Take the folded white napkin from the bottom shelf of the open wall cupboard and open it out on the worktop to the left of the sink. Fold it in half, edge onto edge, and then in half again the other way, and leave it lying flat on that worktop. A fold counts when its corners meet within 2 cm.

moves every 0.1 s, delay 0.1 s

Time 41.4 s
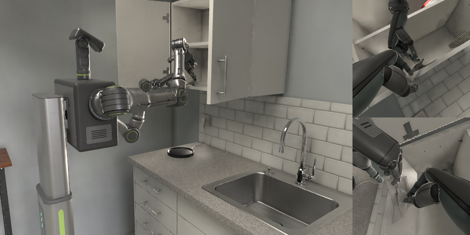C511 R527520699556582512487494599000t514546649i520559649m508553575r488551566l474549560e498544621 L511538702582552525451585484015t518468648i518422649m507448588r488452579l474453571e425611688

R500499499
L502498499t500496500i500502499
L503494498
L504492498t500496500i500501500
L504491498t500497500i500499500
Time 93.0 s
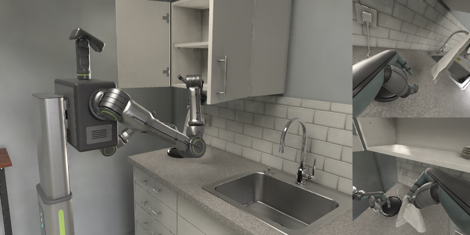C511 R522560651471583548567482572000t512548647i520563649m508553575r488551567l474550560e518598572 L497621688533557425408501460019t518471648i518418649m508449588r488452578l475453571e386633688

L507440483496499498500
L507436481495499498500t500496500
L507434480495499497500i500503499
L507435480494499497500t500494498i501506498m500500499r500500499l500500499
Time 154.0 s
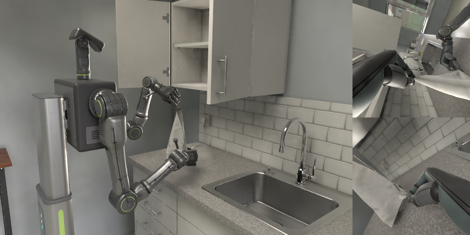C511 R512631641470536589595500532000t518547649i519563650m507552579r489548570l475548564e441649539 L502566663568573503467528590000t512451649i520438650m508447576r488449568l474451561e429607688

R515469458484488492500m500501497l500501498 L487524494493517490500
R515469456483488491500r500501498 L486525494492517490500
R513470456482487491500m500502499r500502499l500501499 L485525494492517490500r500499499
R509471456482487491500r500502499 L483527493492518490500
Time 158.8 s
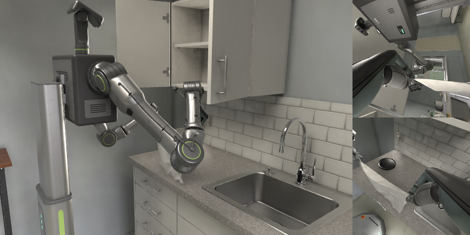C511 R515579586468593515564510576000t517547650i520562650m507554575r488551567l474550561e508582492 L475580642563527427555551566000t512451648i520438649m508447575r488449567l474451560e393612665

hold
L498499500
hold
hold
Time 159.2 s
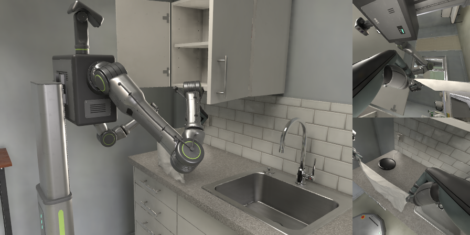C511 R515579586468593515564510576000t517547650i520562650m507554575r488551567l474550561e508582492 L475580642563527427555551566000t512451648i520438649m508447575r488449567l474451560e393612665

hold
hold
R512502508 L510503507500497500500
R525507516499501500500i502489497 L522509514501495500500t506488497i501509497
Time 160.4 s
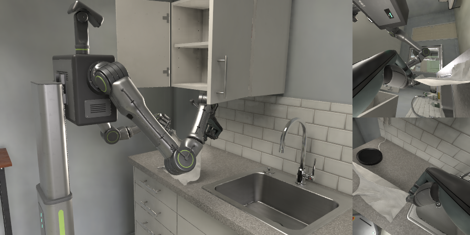C511 R536600598467594505572522567000t517547649i519563650m507553577r488550569l474549562e502597521 L495601654574531440542549576000t512452649i520438650m508447577r488450569l474451562e398608670

R537546527487503499500 L536544523505487507500
R537545526487502498500 L536543522505487508500m500500501
R535541524488502498500m500499501 L534539520505486510500
R532538522489502498500 L531535518505485513500l501500500
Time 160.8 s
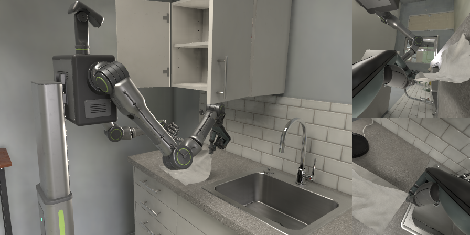C511 R549616606466594493574531560000t517547649i519563650m507553578r488550569l474549563e500599538 L508617662578539451527549583000t512452649i520438650m508448578r488450570l474452563e403605673

R528534520491501498500 L528530516505484515500
R526531518493500498500 L526527514506483517500
R525529517494500498500 L525525514506483518500
R525528517494500498500 L525524513506483519500
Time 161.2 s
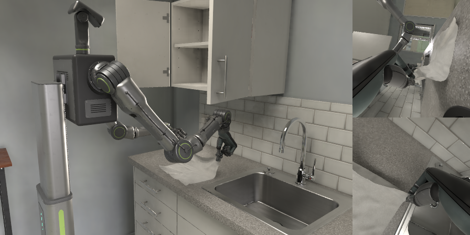C511 R558627612466593484574537556000t517547649i519563650m507552579r488550569l474549563e502595550 L517628668578551464509548587000t512451649i520438650m508448579r488450570l474452563e407602674

R523525516495500499500 L524521512505484519500
R521522514496500499500 L522518510505485520500
R517519511497500500500 L519514509505486521500
R515516510 L517511508505487522500
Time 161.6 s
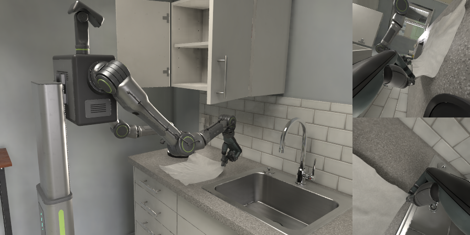C511 R568637618466591477574542553000t517547649i519563650m507552579r488550569l474549563e505590559 L526638673569571483481541589000t512451649i520438650m508448579r488450570l474452563e412600672

R514513509499500500500 L517509507505488522500
R512512508499500500500 L515509506505489520500
R508508505 L511506504504492515500
R504504503
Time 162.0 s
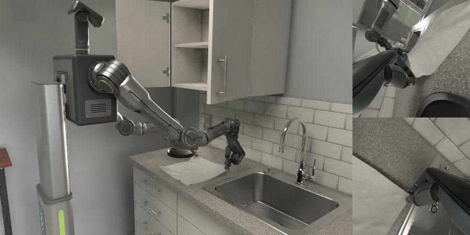C511 R573642621464590475573544552000t517547649i519563650m507552579r488550569l474549563e509584565 L531643676551586495460529587000t512451649i520438650m508448579r488450570l474452563e420595671

hold
hold
hold
hold
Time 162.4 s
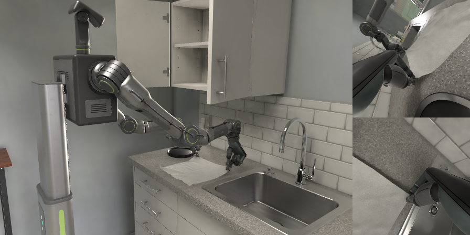C511 R574644622465590474573544552000t517547649i519563650m507552579r488550569l474549563e509583566 L533644677544590499455524586000t512451649i520438650m508448579r488450570l474452563e423593671

hold
hold
hold
hold
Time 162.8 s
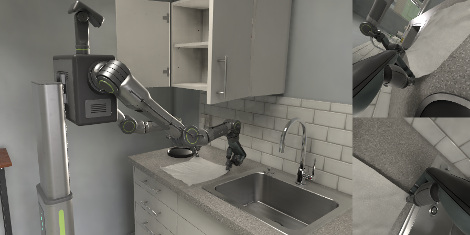C511 R574644622465590474573544552000t517547649i519563650m507552579r488550569l474549563e509583566 L533644677544590499455524586000t512451649i520438650m508448579r488450570l474452563e423593671

hold
hold
L499499499
hold
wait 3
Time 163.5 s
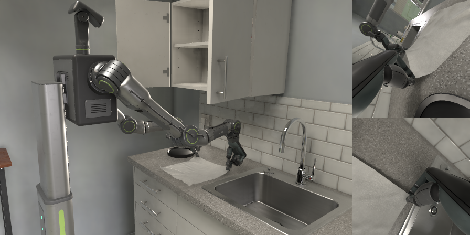C511 R574644622465590474574544552000t517547649i519563650m507552579r488550569l474549563e509583566 L533644677544590499455524586000t512451649i520438650m508448579r488450570l474452563e423593671

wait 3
R499500500t501509497i501493498m500500501r500500501l501499501 L499500501t506492498i501506498m500500501r500501501l500500501
R500502501t501502498i500500499m500500504r500499502l500499502 L500501501t506500499i500499500m500501504r500500502l501501503
R501504501t501494499i499508500m500500507r499500505l501497504 L500502502t506508499i499488501m500500507r500502507l501503504
R502503502t500492499i498515501m500500507r500499505l501499506 L502501503t505511500i498488500m500500508l500501506
R509499505t500491499i498516500m500500506r500500504 L507498508t503510500i499490499r500501505
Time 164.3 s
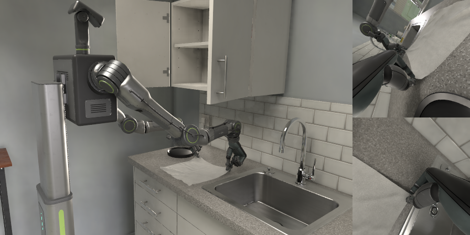C511 R575645622465590474573544552000t518544648i519565650m507552584r488549573l475546566e510583566 L533645677544590499455524586000t517455648i519432650m508448584r488452575l475454567e424592671

R515494508t500495500i500505499m500500503r500500502l500501503 L513492513t500505500i499497499l500499503
R518483509502499499500i500499499r500500502l500500502 L513478513498499501500r500500502
R515473508503499499500 L509465509495498504500
R505461503505498498500r500499502 L500456501492497506500
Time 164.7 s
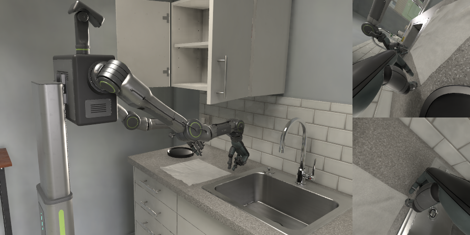C511 R580643624465590475573543553008t518537648i518574649m507552588r488549577l475547571e513577570 L537642681544590498454524586007t518462648i518426649m508448588r488452578l474453571e428587675

R495454498506497497500 L491455493490496508500
R483461490508495496500 L482466486488495509500
R475473485509494495500 L477480482488495509500
R468485481510493495500 L475491481487495509500
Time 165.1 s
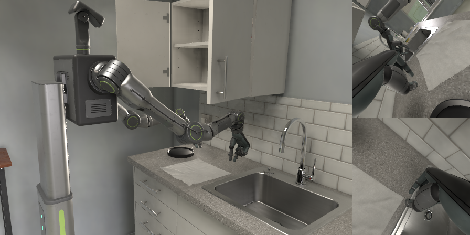C511 R579630624470593480573536558008t518537648i518574649m507552588r488548578l475547571e514579565 L535629679536593490448529580007t518462648i518426649m508448588r488452579l474453571e428586676

R462493477511493495500 L471497479486495510500
R456497473513492494500 L468500477485495512500
R451499470514491494500 L463501475483494513500
R446500467515490493500 L460501472482494514500
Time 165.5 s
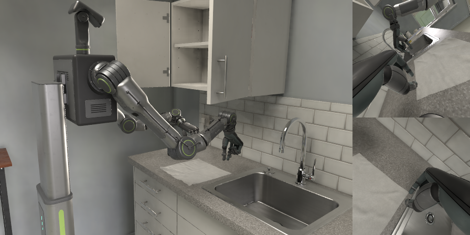C511 R568628617478597490570522568008t518537648i518574649m507552588r488548578l475547571e505593550 L525628671526594477440534572007t518462648i518426649m508448588r488452579l474453571e422592673

R444501466516490493500 L458502471481493514500
R443504465516490493500 L458503471481493514500
R445507466516490493500 L458507471481493515500
R447510467516490493500 L458510472481493515500
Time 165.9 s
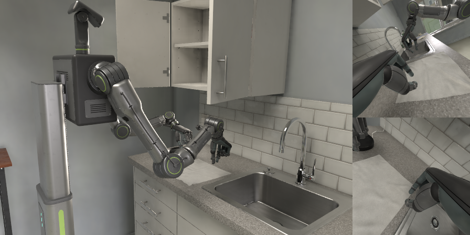C511 R551628607488599506563503578008t518537648i518574649m507552588r488548578l475547571e490606529 L511629661514590460428538559007t518462648i518426649m508448588r488452579l474453571e413601668

R449512468516490494500 L457514472481493515500
R450514468516490494500 L457515472481493515500
R450515469516490493500 L457516472480493515500
R450515469516491493500 L457516472480493514500
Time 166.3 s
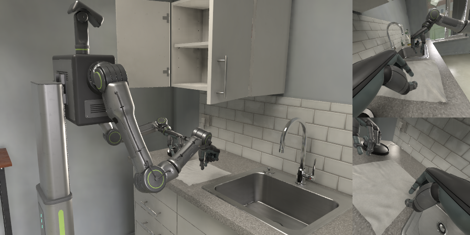C511 R537631599494598520554487583008t518537648i518574649m507552588r488548578l475547571e473612509 L499632652505583444419536546007t518462648i518426649m508448588r488452579l474453571e403608661

R458512474513493494500 L464514477484494512500
R473508483 L476509485
R487503492504498499500 L489503493495499504500
L497501499
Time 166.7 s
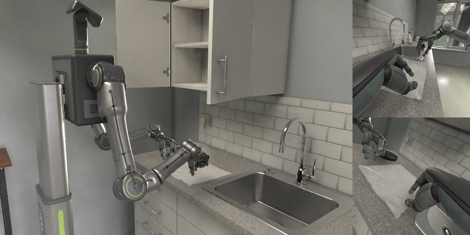C511 R523635590499594534545470584008t518537648i518574649m507552588r488548578l475547571e456613493 L486636643499571430411531533007t518462648i518426649m508448588r488452579l474453571e393614654

R499501500
hold
hold
hold
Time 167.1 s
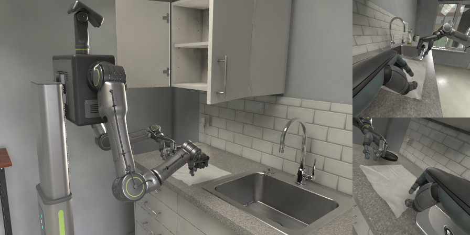C511 R523636590498594535545470584008t518537648i518574649m507552588r488548578l475547571e455612492 L487637643497570428411531533007t518462648i518426649m508448588r488452579l474453571e393614654

L497499500
R498499500 L497499500
hold
hold
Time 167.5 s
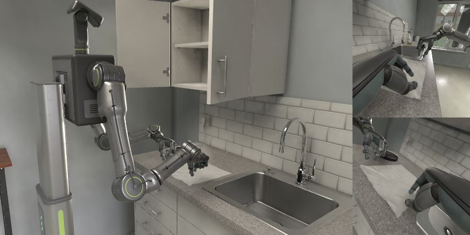C511 R523636590498594535545470584008t518537648i518574649m507552588r488548578l475547571e455612491 L486637643497570429411531533007t518462648i518426649m508448588r488452579l474453571e392614653

hold
R499509507500499500500 L505509500
R501519513 L512518501500500499500
R503525517 L516525501
R503525516 L515525502
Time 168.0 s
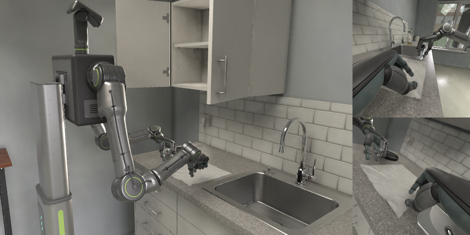C511 R523637591498594535545470584008t518537648i518574649m507552588r488548578l475547571e454613494 L487638643497570429411531533007t518462648i518426649m508448588r488452579l474453571e394614654

R501522510 L509522501501499500500
R499517505500500499500 L504517501
R498510501 L499510500
hold
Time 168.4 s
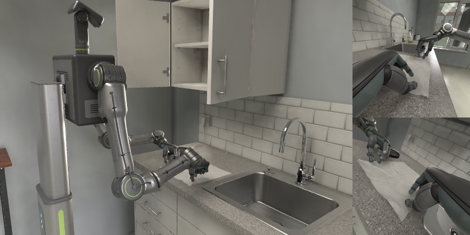C511 R524646596497594535544470584008t518537648i518574649m507552588r488548578l475547571e452616500 L492647643498570428411531533007t518462648i518426649m508448588r488452579l474453571e397612656

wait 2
L499501500
Lt499502501
R496501500t500497501 L495501499t498503501
R489501498 L488501497
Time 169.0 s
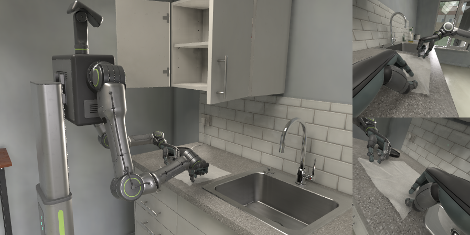C511 R524647595498594535544469584006t518539648i518574649m507552588r488548578l475547571e452616500 L492648644498570429411531533006t519461648i518426649m508448588r488452579l474453571e397612656

R480501497t500496501 L478501495
R471501495 L469501493t497505501
R465501494t500494501 L462500493t497507501
R462501494t500493501 L459501492
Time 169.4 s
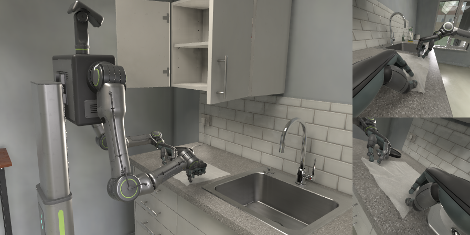C511 R520647595498594535544469584005t518541648i518574649m507552588r488548578l475547571e447616500 L487648642498571429411531533004t519459648i518426649m508448588r488452579l474453571e393614653

R462501494 L459501493t497508501
R463501495t500493501 L461501492t497508501
R467501495 L465501493
R473501496 L470502494t497508502
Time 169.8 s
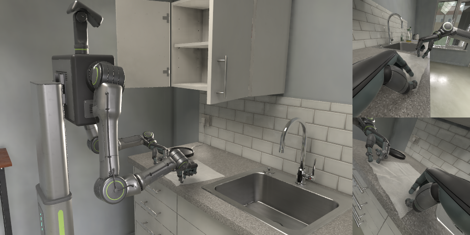C511 R509647593499594535544469584006t518539647i518574649m507552588r488548578l475547571e435617499 L476648640499571429411531533005t518460647i518426649m508448588r488452579l474453571e382618647

R480501497 L478502496t497508502
Rt500494502 L486502498
R494497498 L492497499t497509502
R496488498t501494502 L494487499t497510502
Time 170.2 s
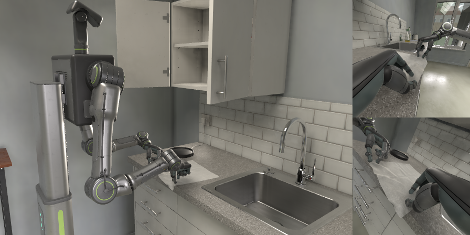C511 R501647592499594535544469584007t517538648i518574649m507552588r488548578l475547571e427617500 L467648639499571429411531533005t518460648i518426649m508448588r488452579l474453571e376619644

R494484494503500498500 L491483499501499496500
R489484488508500494500t500499500 L484483498503496489500
R484490480513501490500t500504499 L478489498505493483500t501496499
R480495476516501488500t500505499 L472493497506492480500t502494499
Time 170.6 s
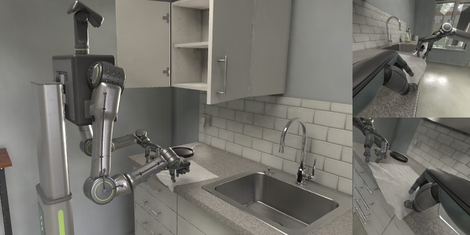C511 R500644591500593537543466584013t518533649i518574649m507552588r488548578l475547571e425617497 L465644639502571430412534532014t516469649i518426649m508448588r488452579l474453571e373620642

R479498474517502487500t500504499 L472497498507491480500t502494499
R481500476517502487500 L473498498506491481500
R483502477516502488500 L475500499506492482500
R485503479515502489500 L477500499505493483500
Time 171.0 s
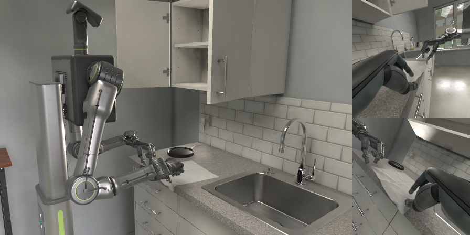C511 R494642584513584553538446575008t518538648i518574649m507552588r488548578l475547571e412611486 L458642638525573437418551527008t517463648i518426649m508448588r488452579l474453571e358622634

R486503479514502490500 L478500499505493483500
R487506481514502490500 L478500498505493484500
R488512484514502490500 L478501498505493483500
R490518488514502490500 L478503497506493483500
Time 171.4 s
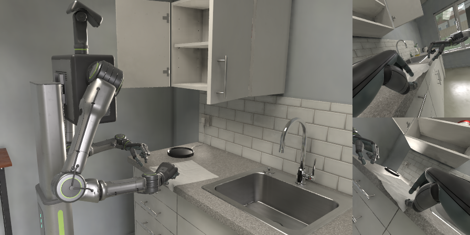C511 R490642578523572566532431565008t518538648i518574649m507552588r488548578l475547571e403606481 L451642638544570444427564524008t518463648i518426649m508448588r488452579l474453571e346621627

R493525492514502490500 L481510497506492481500
R496527495513502490500 L484517496506492480500
R498521497509502492500 L488526496506491479500
L491529497506491480500
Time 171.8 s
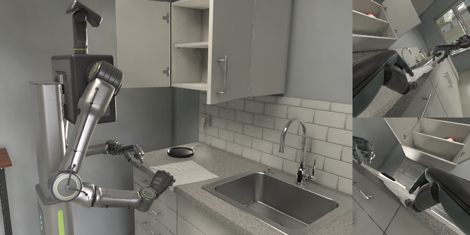C511 R487649575532557575524418552008t518538648i518574649m507552588r488548578l475547571e400607484 L446644638562563453440577523008t518463648i518426649m508448588r488452579l474453571e337619620

L495523498505493486500
L497513499
hold
hold
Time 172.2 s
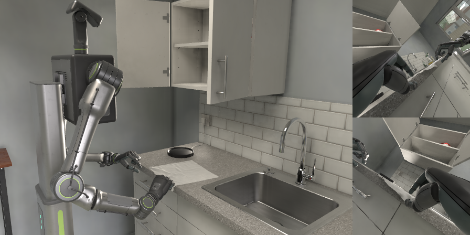C511 R487651574535553577521415548008t518538648i518574649m507552588r488548578l475547571e401608486 L444651637576553462453585523008t518463648i518426649m508448588r488452579l474453571e334618617

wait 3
R500500500
R501500501 L501500501
hold
R501500501
